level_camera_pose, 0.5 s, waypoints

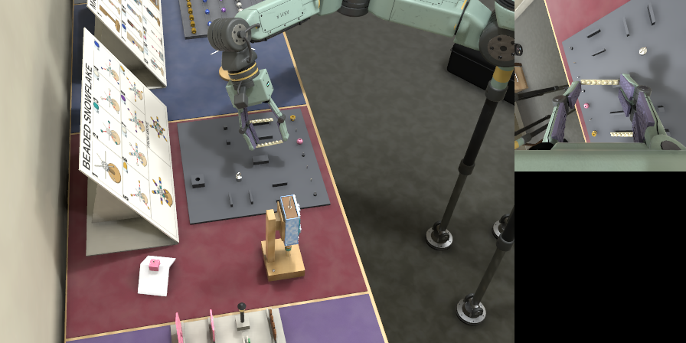R 19 1029 1003, 33 89 -32, -92 38 11, 63. Base. Camera 1110, 0 75 66, 100 0 0
R505757501533589468408538511063 B500500500

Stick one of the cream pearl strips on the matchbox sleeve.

R508750482545559433436574522060
